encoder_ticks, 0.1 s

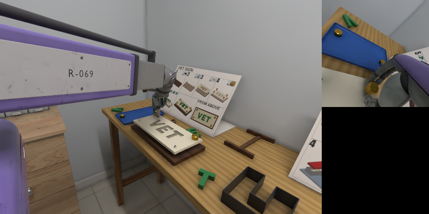R joints -26 80 154 27 -53 -50, 650 373 68, 0 -2 -100, 44 90 -2, 32, tips 15 24 121, 24 71 123, 6 71 122, -8 31 78, -18 32 70. Torso joints 701. Base. Camera 186 -230 391, 59 73 -36, 78 -62 2
1757,2959,154,2351,1443,1483,32,15,24,121,24,71,123,6,71,122,-8,31,78,-18,32,70,701,0,0,2048

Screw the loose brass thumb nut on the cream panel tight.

1787,2968,209,2466,1223,1121,32,15,23,121,24,71,122,6,70,122,-9,31,77,-18,32,70,701,0,0,2048
